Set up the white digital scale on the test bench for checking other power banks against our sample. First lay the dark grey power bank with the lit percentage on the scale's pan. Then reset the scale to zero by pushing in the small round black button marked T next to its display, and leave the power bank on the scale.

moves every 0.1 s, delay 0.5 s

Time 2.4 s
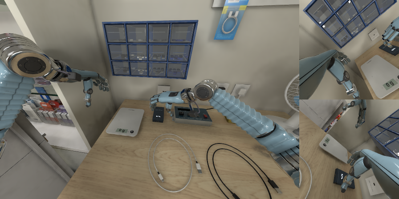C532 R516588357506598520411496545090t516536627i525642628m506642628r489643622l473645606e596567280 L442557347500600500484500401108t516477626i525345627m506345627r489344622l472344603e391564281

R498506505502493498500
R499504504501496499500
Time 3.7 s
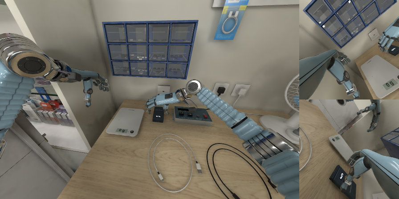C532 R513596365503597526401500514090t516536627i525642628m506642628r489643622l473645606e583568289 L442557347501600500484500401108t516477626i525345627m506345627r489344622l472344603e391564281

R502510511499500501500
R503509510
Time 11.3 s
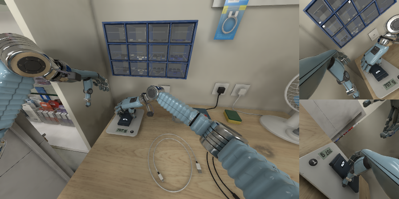C532 R467601364501597523401498514066t516549628i524631627m506632628r488627622l473629606e554568298 L442556347501600500484500401108t516477626i525345627m506345627r489344622l472344603e391564281

Rt500497499m500501500l500503500
Rl500503499
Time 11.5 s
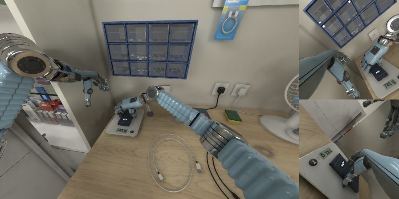C532 R467601364501597524401498514069t516548628i524633628m506633628r488627622l473629606e554568298 L442556347500600500484500401108t516477626i525345627m506345627r489344622l472344603e391564281

hold
Ri501500501
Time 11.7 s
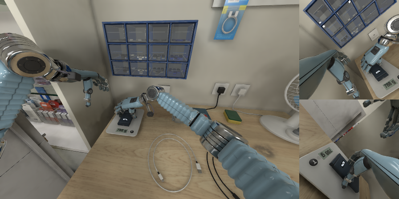C532 R467601364501597523401498514076t516544628i524636627m507637628r488634623l473637606e554569298 L442556347501600500484500401108t516477626i525345627m506345627r489344622l472344603e391564281

Ri501499501
Ri501498501
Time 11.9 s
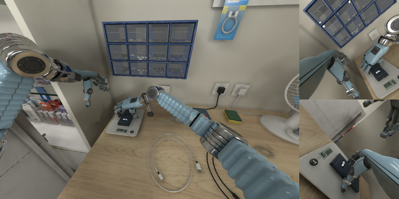C532 R467602364501597523401498514092t516535627i524645627m507643627r488643622l473643607e554569298 L442556347501600500484500401108t516477626i525345627m506345627r489344622l472344603e391564281

R500501499i501497501
R500499499499500499500i501496501
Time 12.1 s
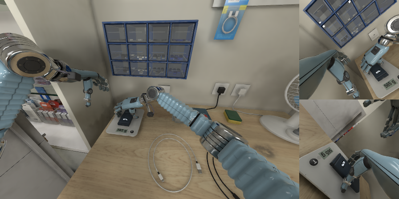C532 R467602364501597523401498514093t516536627i525647626m507643627r488644622l472645607e555569298 L442556347501600499484500401108t516477626i525345627m506345627r489344622l472344603e391564281

R501496499499500498500
R501491499499500498500i500496501
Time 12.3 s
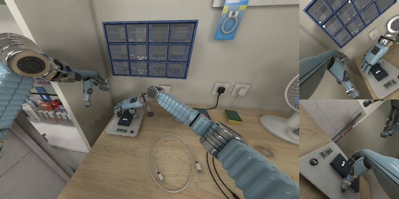C532 R467602364501597523401498514092t516536627i525647626m507643627r488644622l473646606e554569298 L442556347501600500484500401108t516477626i525345627m506345627r489344622l472344603e391564281

R502487499498500498500
R502486499497501498500i499499500
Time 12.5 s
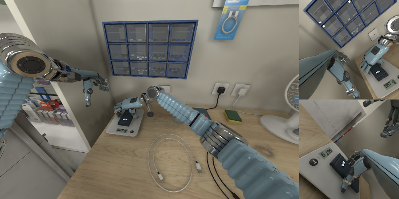C532 R467602364501597523401498514092t516536627i525647627m507643627r488644622l473646606e554569298 L442556347501600500484500401108t516477626i525345627m506345627r489344622l472344603e391564281

R504486497497501497500
R506486495497500497500
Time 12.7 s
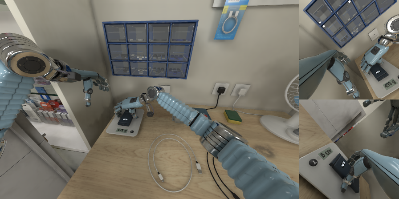C532 R467601364501597523401498514091t516536627i525646627m507643627r488644622l473646606e554568298 L442556347501600499484500401108t516477626i525345627m506345627r489344622l472344603e391564281

R508487493497500497500
R509489492497500497500
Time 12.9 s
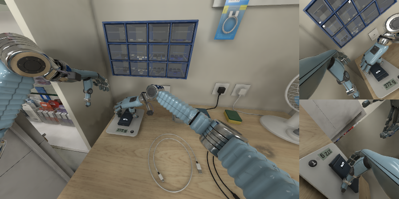C532 R468600363503598522401500514090t516536627i526643628m507643627r488644622l473646606e554567298 L442556347501600499484500401108t516477626i525345627m506345627r489344622l472344603e391564281

R511492490497500497500
R513494488497500497500e513493500
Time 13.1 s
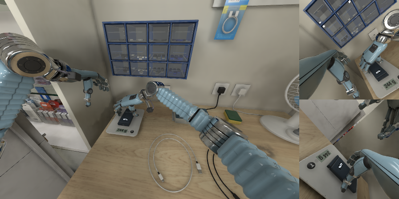C532 R468597363504598520401501515089t516536627i525642628m507643627r488644622l473646606e554564299 L442556347501600500484500401108t516477626i525345627m506345627r489344622l472344603e391564281

R516496486497500496500
R519498484497500496500
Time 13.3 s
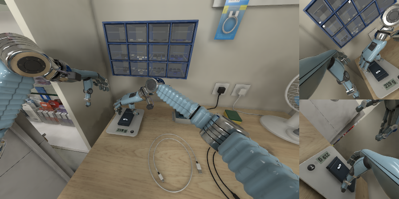C532 R469594362507598518401504515089t516536627i525642628m507643627r488644622l473646606e554562300 L442556347501600500484500401108t516477626i525345627m506345627r489344622l472344603e391564281

R521499482497500497500
R522500481496500497500
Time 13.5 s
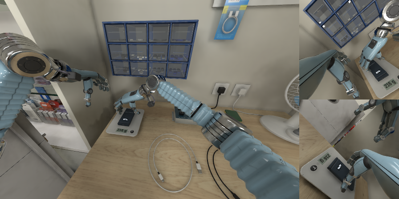C532 R471592360509598515401507515090t516536627i525642628m507643627r488644622l473646606e555560300 L442556347501600499484500401108t516477626i525345627m506345627r489344622l472344603e391564281

R523502479496500497500
R524503478497500497500
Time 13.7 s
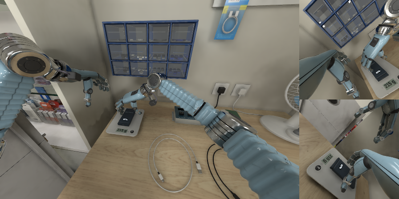C532 R474590358511598513402509515090t516536627i525642628m507643627r488644622l473646606e558559300 L442557347501600499484500401108t516477626i525345627m506345627r489344622l472344603e391564281

R523504479497500497500
R521503481497500498500
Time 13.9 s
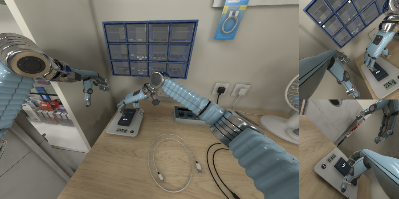C532 R478590354514598512402513514090t516536627i525642628m507643627r488644622l473646606e562558299 L442556347501600499484500401108t516477626i525345627m506345627r489344622l472344603e391564281

R517503485498500498500
R511502489
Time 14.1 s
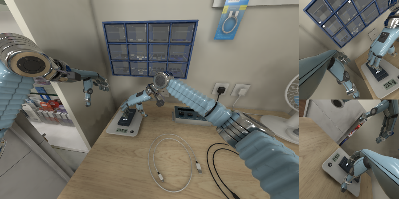C532 R483590350516598509402515514090t516536627i525642628m507643627r488644622l473646606e567559298 L442556347501600499484500401108t516477626i525345627m506345627r489344622l472344603e391564281

R506501494498500499500
hold
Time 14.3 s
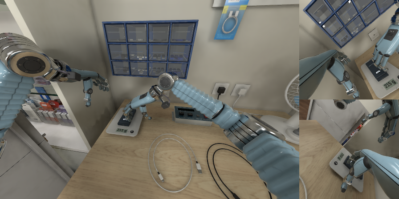C532 R488591345518598507403517514090t516536627i525642628m507643627r488644622l473646606e572560296 L442556347501600499484500401108t516477626i525345627m506345627r489344622l472344603e391564281

hold
hold
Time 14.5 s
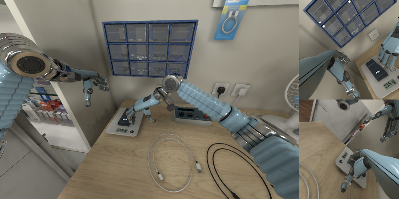C532 R493591341520598506403519514090t516536627i525642628m507643627r488644622l473646606e577561294 L442556347501600499484500401108t516477626i525345627m506345627r489344622l472344603e391564281

hold
Rt505502501i500504499m500501500
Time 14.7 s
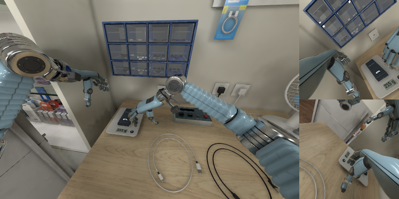C532 R495592339521598505403520514090t516536627i525642628m507643627r488644622l473646606e579561293 L442556347501600499484500401108t516477626i525345627m506345627r489344622l472344603e391564281

Rt533520499i501520495m500509500r500504500l500501500
Rt556549483i503540484m499539496r499521497l496507496
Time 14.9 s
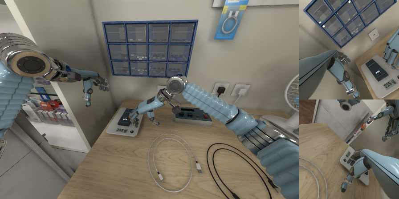C532 R496592338522598504403521514090t516536627i525642628m507643627r488644622l473646606e580561293 L442556347501600499484500401108t516477626i525345627m506345627r489344622l472344603e391564281

Rt553572458i503547471m499557484r496542487l491514490
Rt516577441i503538467m498555471r493548476l488519484
Rt487556451m499531474r494535474l489518482
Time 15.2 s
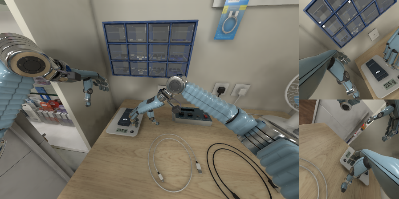C532 R496592338522598504403521514090t516536627i525642628m507643627r488644622l473646606e579561293 L442556347501600500484500401108t516477626i525345627m506345627r489344622l472344603e391564281

Rt476530474i501509488m499512485r496517481
Rt488509494i500502498m500501497
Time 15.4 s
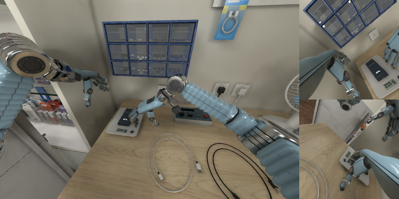C532 R496592338522598504403521514090t527541628i525649627m507645627r488645623l472646606e579561293 L442556347501600500484500401108t516477626i525345627m506345627r489344622l472344603e391564281

Rt495499506i501493511m500477521r500492510l499499501
Rt493492514i502481524m500405539r504435541l502477520
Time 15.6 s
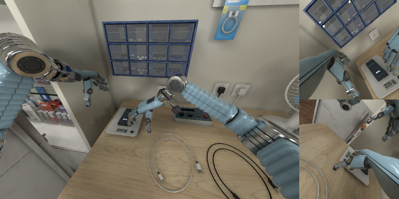C532 R496592338522598504403521514084t574583611i527683612m506683623r487668619l468653602e579561293 L442556347501600499484500401108t516477626i525345627m506345627r489344622l472344603e391564281

Rt485487518i503476527m501361496r509374519l514419525
Rt477484515i502474524m501385445r509375460l521393484
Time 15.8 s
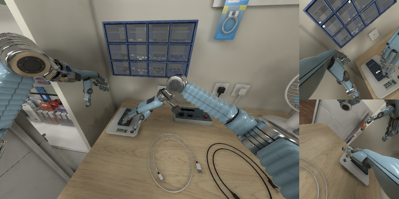C532 R496592338522598504403521514061t573629569i529701592m505711602r482698600l460667590e579561293 L442556347501600500484500401108t516477626i525345627m506345627r489344622l472344603e391564281

Rt483490509i501482515m501448437r509427435l514421452
Rt491494504r502481457l509472453
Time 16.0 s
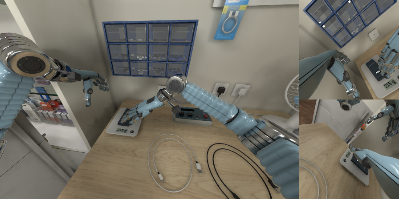C532 R496592338522598504403521514053t561639562i529704588m505713598r481703592l457671584e579561293 L442556347501600500484500401108t516477626i525345627m506345627r489344622l472344603e391564281

Rt497497503i500495503r499498488l503497479
Rt498498502m500500497r500500497l502499492
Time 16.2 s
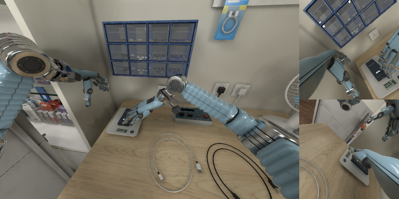C532 R496592338522598504403521514034t558636570i530695601m505677627r482683614l458665591e579561293 L442556347501600500484500401108t516477626i525345627m506345627r489344622l472344603e391564281

R501501499r500500497l501500498
R501502499t499499499l500500498
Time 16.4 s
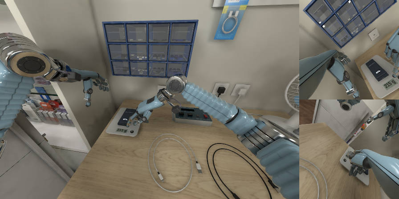C532 R496592338522598504403521514000t545626581i532678618m506571602r489576611l469587607e579561293 L442556347501600499484500401108t516477626i525345627m506345627r489344622l472344603e391564281

R501504499r500500497l500500499
R501506499r500500497
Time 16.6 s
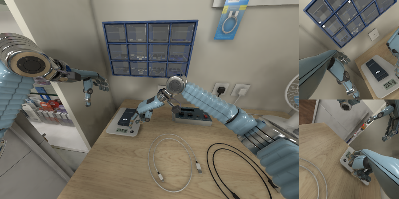C532 R496592338522598504403521514000t537621585i532669625m506562572r491558570l477558564e579561293 L442556347501600500484500401108t516477626i525345627m506345627r489344622l472344603e391564281

R501507500
R501507500r499501498
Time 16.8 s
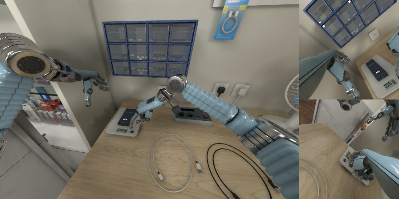C532 R496592338522598504403521514000t535620586i532667627m506562570r491558568l479558558e579561293 L442556347501600499484500401108t516477626i525345627m506345627r489344622l472344603e391564281

R500507499
R500506499
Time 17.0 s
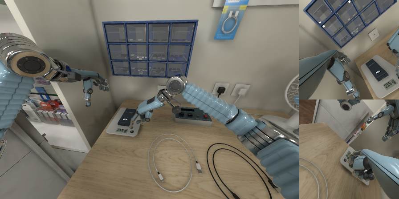C532 R496592338522598504403521514000t535619586i532666627m506562569r491558566l479558557e580561293 L442556347501600499484500401108t516477626i525345627m506345627r489344622l472344603e391564281

R500505500
R501503500
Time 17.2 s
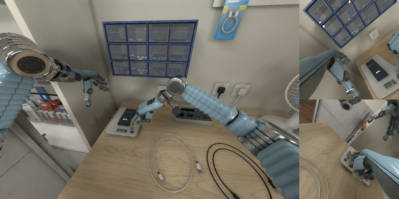C532 R496594338522598504403521514000t534619585i532666627m506562569r491558565l479558556e580562292 L442556347501600499484500401108t516477626i525345627m506345627r489344622l472344603e391564281

R501502499
Ri499500501
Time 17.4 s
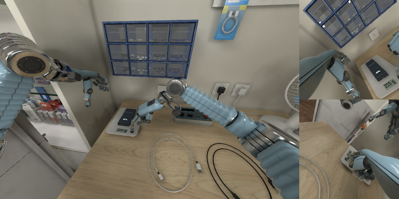C532 R496596338522598504403521514000t534619585i532666627m506562569r491558563l479558556e580563292 L442556347501600499484500401108t516477626i525345627m506345627r489344622l472344603e391564281

Ri499499501
R500500500i500500501
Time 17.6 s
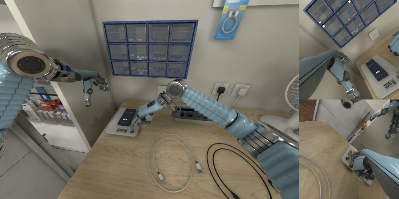C532 R496597338522598504403521514000t534619585i532666627m506562569r490558563l478558556e580564292 L442556347501600499484500401108t516477626i525345627m506345627r489344622l472344603e391564281

hold
hold
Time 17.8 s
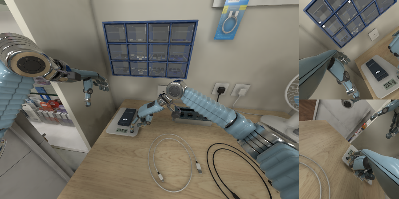C532 R496597338522598504403521514000t534619585i532667627m506562569r490558563l478558556e580564292 L442556347501600499484500401108t516477626i525345627m506345627r489344622l472344603e391564281

R500502500
Ri500500499
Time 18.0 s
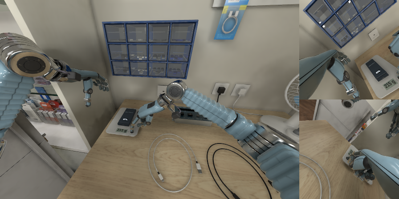C532 R496598338521598504403521514000t534619585i532667627m506562569r490558563l478558556e580564292 L442556347501600500484500401108t516477626i525345627m506345627r489344622l472344603e391564281

Ri500501499
Ri499500500
hold
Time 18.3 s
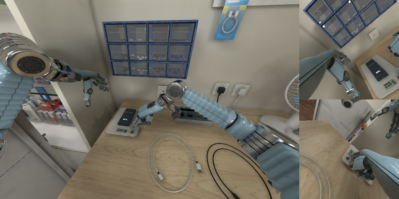C532 R496598338521598504403521514000t534619585i532667627m506562569r490558563l478558556e580564292 L442556347500600500484500401108t516477626i525345627m506345627r489344622l472344603e391564281

hold
R500502500i500499500
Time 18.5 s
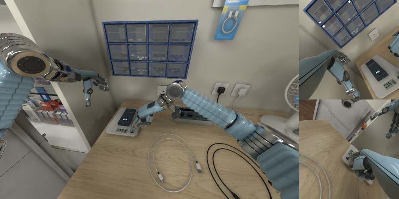C532 R496598338521598504403521514000t534619585i532667627m506562569r490558563l478558556e580565292 L442556347500600500484500401108t516477626i525345627m506345627r489344622l472344603e391564281

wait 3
R500499499
R500496499
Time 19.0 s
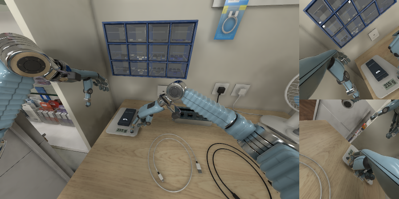C532 R496598338521598504403520513000t534619585i532667627m506562569r490558563l478558556e580565292 L442556347501600500484500401108t516477626i525345627m506345627r489344622l472344603e391564281

R500491500i500499501
R500488500
R500487500
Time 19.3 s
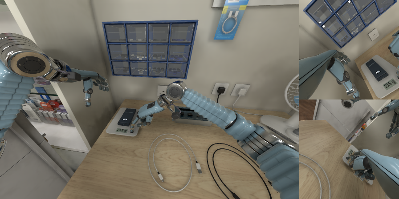C532 R496598338521598504403520513000t534619585i532667627m506562569r490558563l478558556e580565292 L442556347500600500484500401108t516477626i525345627m506345627r489344622l472344603e391564281

R501489499i500501500
hold
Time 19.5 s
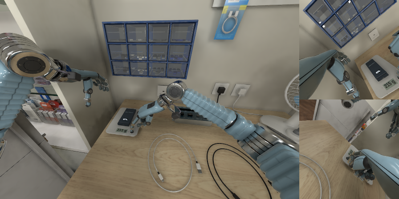C532 R496598338521598504403520513000t534619585i532667627m506562569r490558563l478558556e580565292 L442556347500600499484500401108t516477626i525345627m506345627r489344622l472344603e391564281

R500498500
hold
